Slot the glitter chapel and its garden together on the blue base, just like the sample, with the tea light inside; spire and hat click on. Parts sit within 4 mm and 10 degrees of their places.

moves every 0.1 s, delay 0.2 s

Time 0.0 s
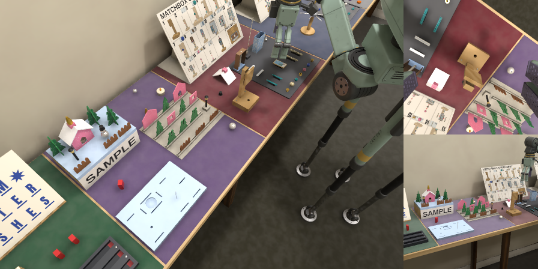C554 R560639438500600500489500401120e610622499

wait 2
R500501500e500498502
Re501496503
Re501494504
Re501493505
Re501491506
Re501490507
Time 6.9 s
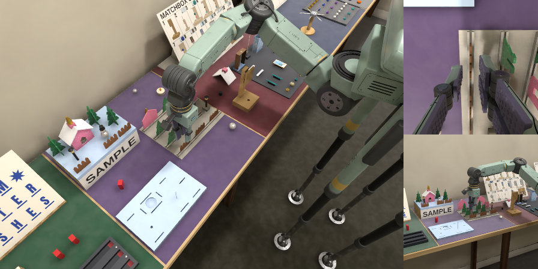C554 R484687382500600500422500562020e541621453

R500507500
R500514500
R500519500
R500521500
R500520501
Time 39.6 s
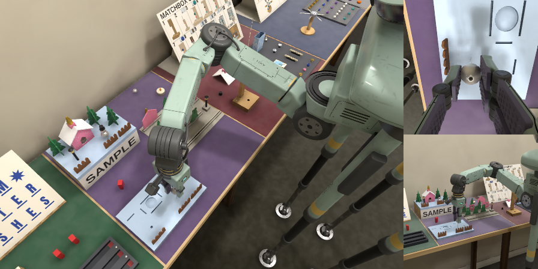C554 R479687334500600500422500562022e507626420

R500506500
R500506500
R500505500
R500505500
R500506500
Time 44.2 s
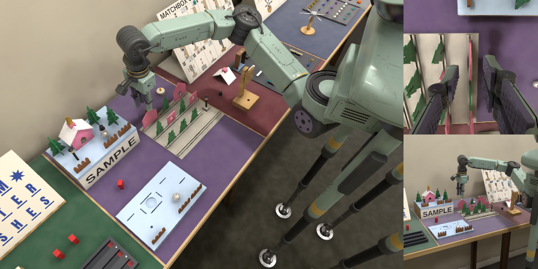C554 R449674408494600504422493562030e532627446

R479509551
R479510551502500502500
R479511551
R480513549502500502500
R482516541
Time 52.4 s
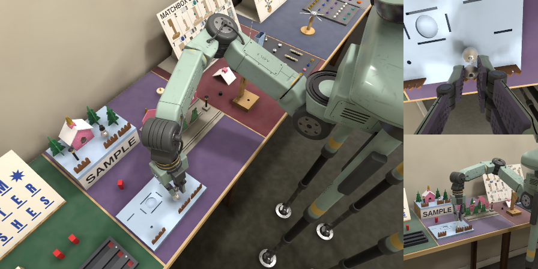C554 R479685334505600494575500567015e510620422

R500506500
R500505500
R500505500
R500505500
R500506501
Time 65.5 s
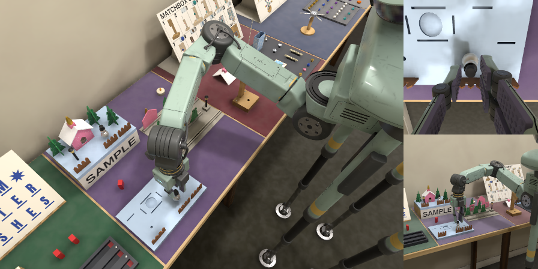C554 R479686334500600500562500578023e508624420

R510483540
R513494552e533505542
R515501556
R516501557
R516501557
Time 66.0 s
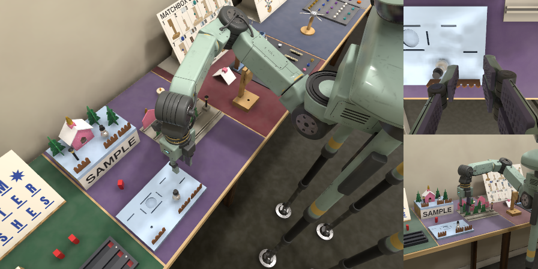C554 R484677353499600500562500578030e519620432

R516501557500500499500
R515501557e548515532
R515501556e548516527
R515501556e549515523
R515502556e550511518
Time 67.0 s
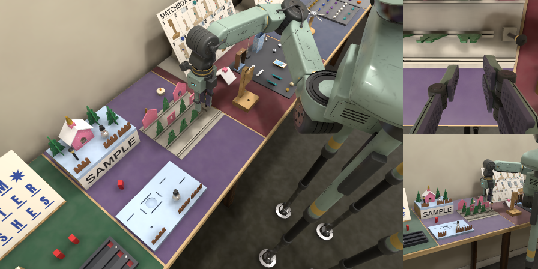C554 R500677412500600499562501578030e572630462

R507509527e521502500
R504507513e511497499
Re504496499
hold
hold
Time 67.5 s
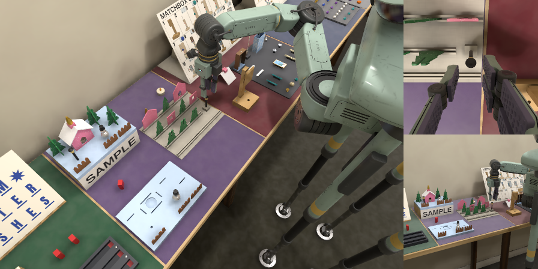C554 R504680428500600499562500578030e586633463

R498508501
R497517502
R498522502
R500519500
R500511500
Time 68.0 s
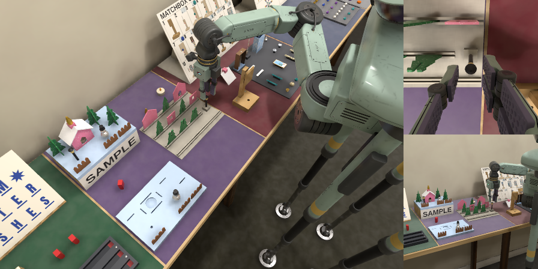C554 R503685429500600500562500578030e586634463

R500504500
hold
R500500500500500500470
hold
hold
hold
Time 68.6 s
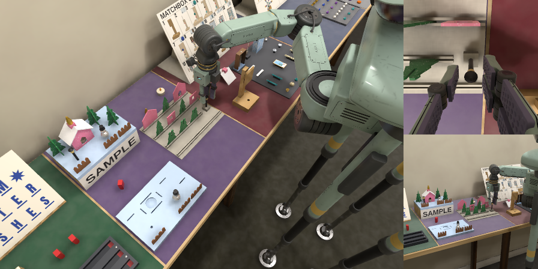C554 R503689429500600500562500578030e586637464

hold
hold
hold
hold
hold
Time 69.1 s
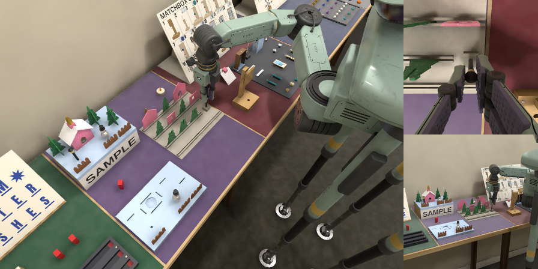C554 R503689429500600500562500578013e586637464

hold
R500488500
R500476499
R499469496
R496468490
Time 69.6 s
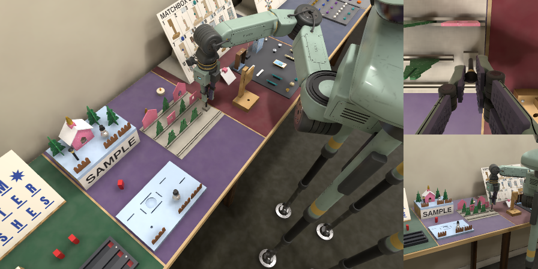C554 R503687429500600500562500578012e586636464

R491475477
R486484464
R483493454
R481498449
R481501448e454490490
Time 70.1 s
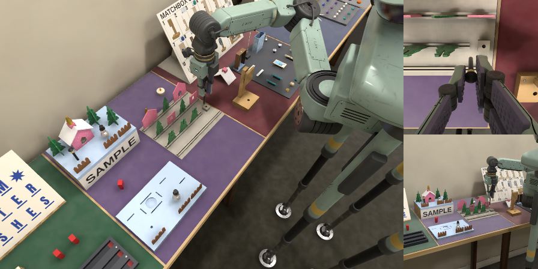C554 R500673420500600500562500578012e579626462

R481501447e453491487
R482501448e454490484
R481501449e454489480
R481501448e452493477
R481501448e449507477
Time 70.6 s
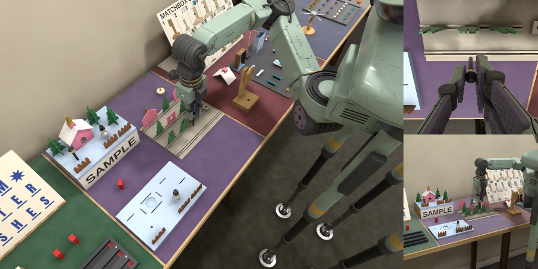C554 R490673392501600500562499578012e554620455

R481501447e449509474
R481501449e455501469
R481501448e459495465
R481501448e462495462
R481502448e464496460
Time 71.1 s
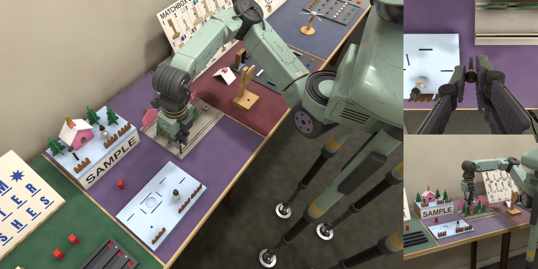C554 R480674365501600500562499578012e528619441

R481501450e468498459
R481501450e471499458
R481502449e473501456
R481502449e475502453
R482503451
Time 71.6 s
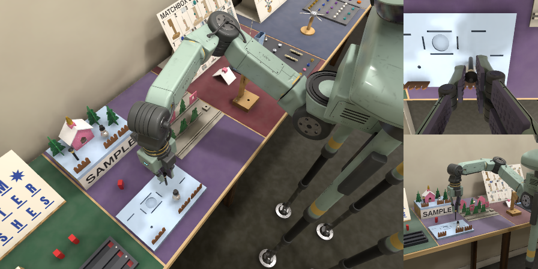C554 R471674337501600500562499578012e510618418

R484509458
R488516469
R492521482
R496522493
R499515499
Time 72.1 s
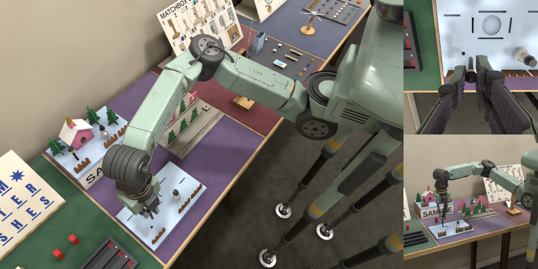C554 R463678314501600501562499578012e499620396

hold
hold
hold
hold
R499502500
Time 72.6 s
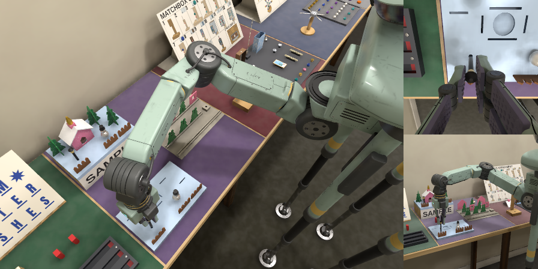C554 R462684312500600500562500578012e498623395

R499503500
R499504500
R500505501
R500505500
R500505500
R500505500
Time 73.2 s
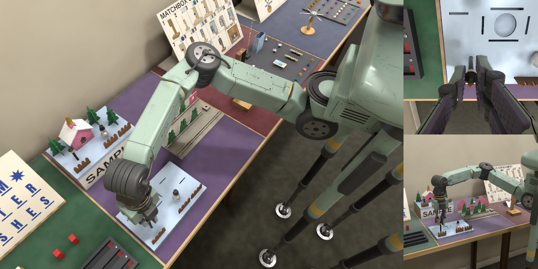C554 R461686312500600500562500578012e497624395

R500505501
R500505500
R499505500
hold
hold
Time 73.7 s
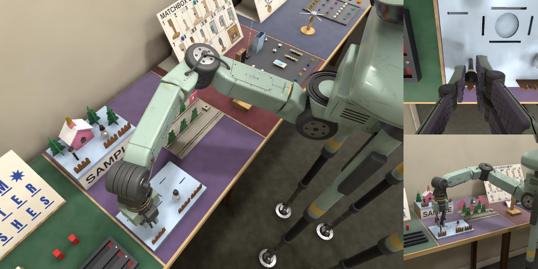C554 R461689312500600500562500578012e497625395

R500501500500500501515
R500501500500500501513
hold
hold
hold
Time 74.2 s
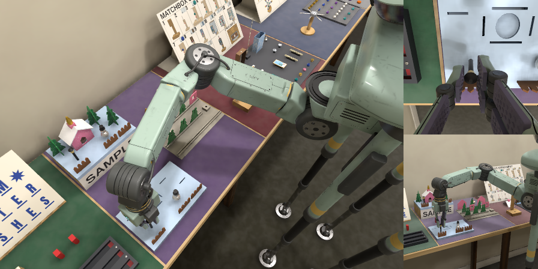C554 R461689312500600500562500578020e497625395

hold
R500498500
R500488500
R500476501
R500468505
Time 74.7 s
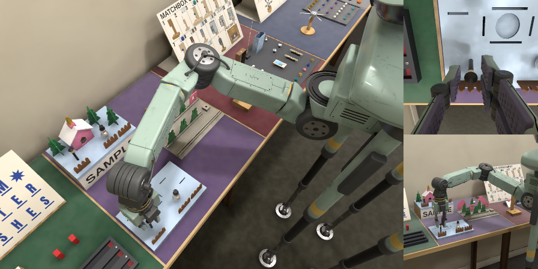C554 R461689312500600500562500578025e497625395

R500468512500500500525
R499475527
R499483542
R498491552
R498496555e518502542
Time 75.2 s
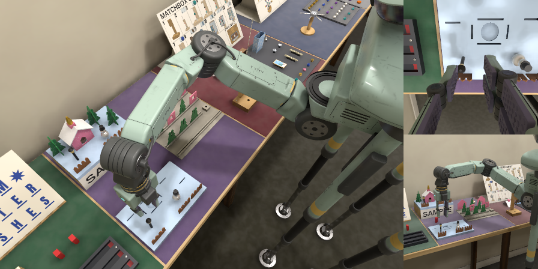C554 R461674320499600500562501578035e501618399

R499498555e519504540
R499498555
R499498557501500499500
R499498557
R499499557
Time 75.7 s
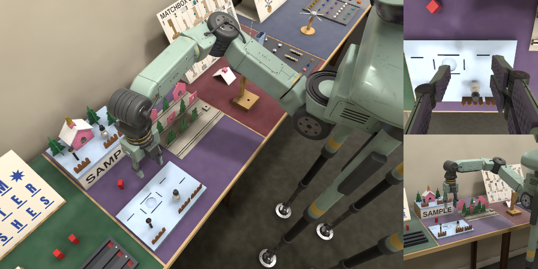C554 R460672349499600499562501578050e511618421

R499498556
R498498556
R498499556
R499499556
R499498557e524508521
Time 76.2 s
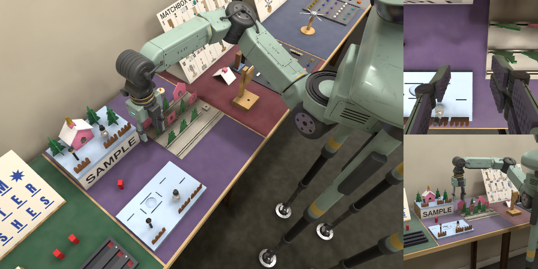C554 R459671379500600500562500578050e525620438

R499498556
R498500557
R498499555
R499499556
R499499556
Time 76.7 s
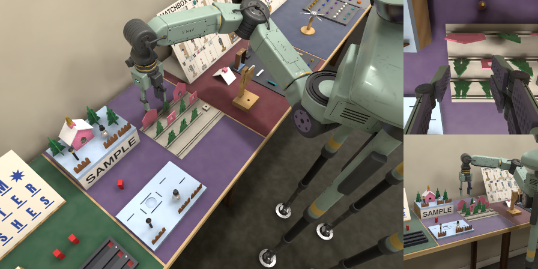C554 R458670409500600500562500578050e537623449

R499500556
R499500556
R499502552
R499508543
R499516532
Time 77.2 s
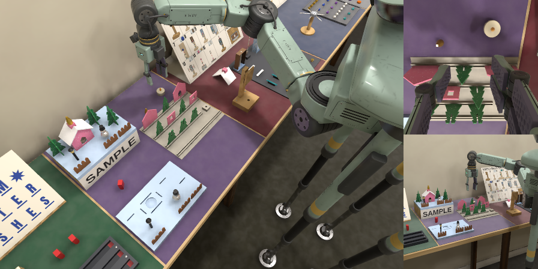C554 R458670438500600499562500578050e545626453

R499523518
R499527508
R500529502
R500529501
R500527500
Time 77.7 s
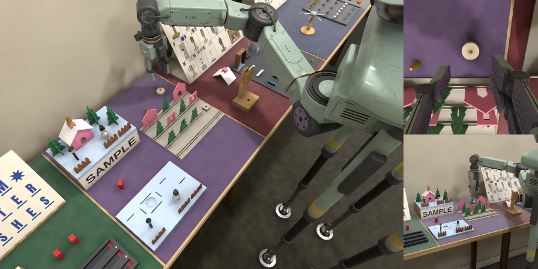C554 R457680450500600500562500578050e547631456

R500524500
R500515500
hold
hold
hold
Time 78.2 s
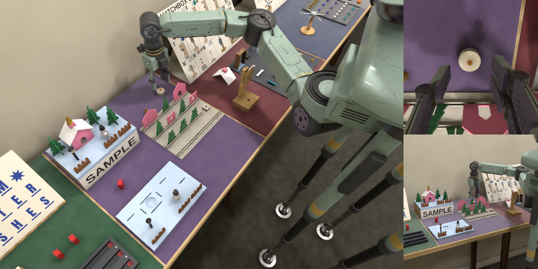C554 R457692450500600500562500578050e547637457

hold
R499510500
R498519500
R498524500
R499522500
R500514500
hold
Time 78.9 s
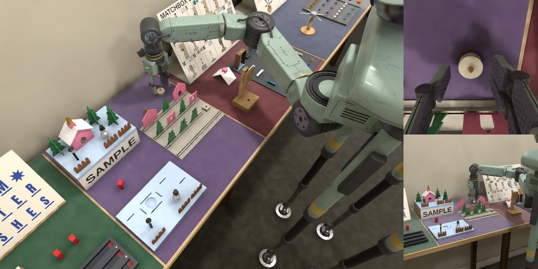C554 R457698450500600500562500578050e547640457

R500500500
R500500500500500500460
R500500500500500500460
R500500500500500500460
R500500500500500500460
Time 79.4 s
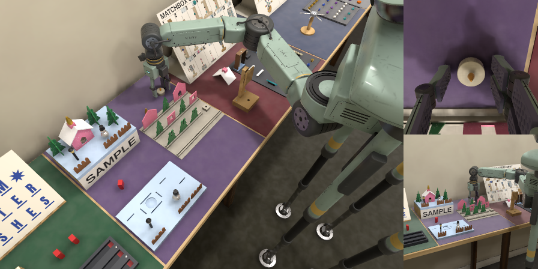C554 R457702450500600500562500578048e547641458

R500500500500500500461
hold
hold
hold
hold
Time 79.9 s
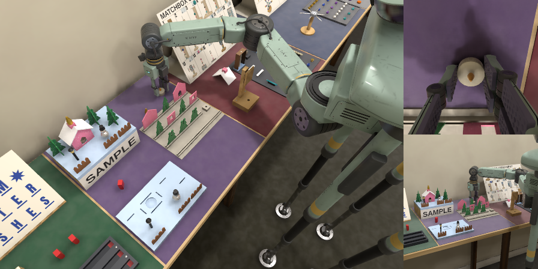C554 R457702450500600500562500578032e547641458

hold
R500488500
R500475500
R500465500
R500463500e499486497
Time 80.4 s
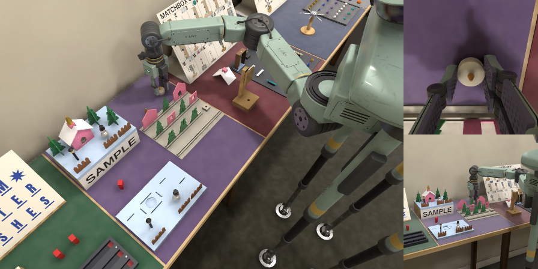C554 R457698450500600500562500578031e547641457

R500462501
R500461500
R500461497
R500463493
R500470481
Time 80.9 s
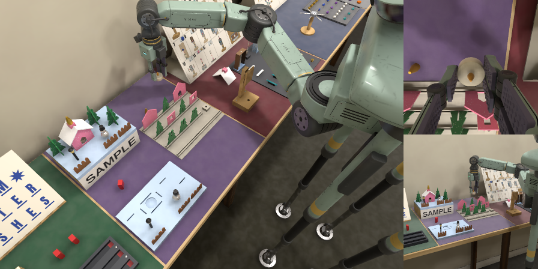C554 R457679450500600500562500578031e546632456

R501478468
R501486454
R501494447
R500499444
R500500442
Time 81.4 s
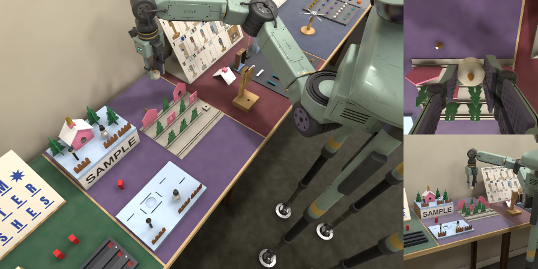C554 R457666435500600501562500578031e544624453

R501500442
R501501443
R501503444
R501506444
R501508443e477501484
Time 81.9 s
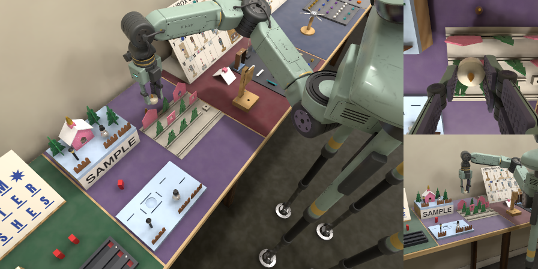C554 R458666405500600501562499578031e537621447

R501509444e476502483
R501511445e475502481
R501514444
R501516445
R500517446
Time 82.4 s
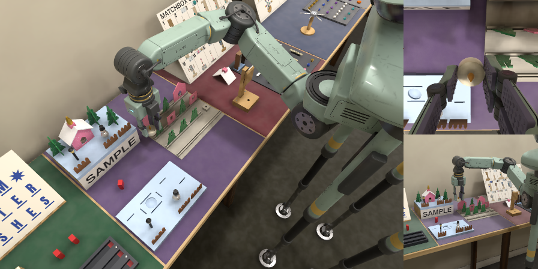C554 R459671375500600501562499578031e525620438

R501517447
R501518446
R501519447
R500520451
R501523462
